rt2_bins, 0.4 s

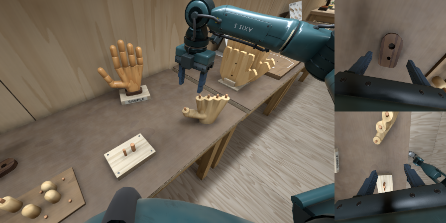R 509 -200 274, 0 0 -100, -82 -58 0, 65. L 501 539 57, 0 0 -100, -78 -62 0, 85. Base. Camera 110 -20 557, 70 -17 -69, -24 -97 0

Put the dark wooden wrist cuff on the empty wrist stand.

0 142 91 116 128 129 71 104 128 128 128 128 128 128 58 128 128 128
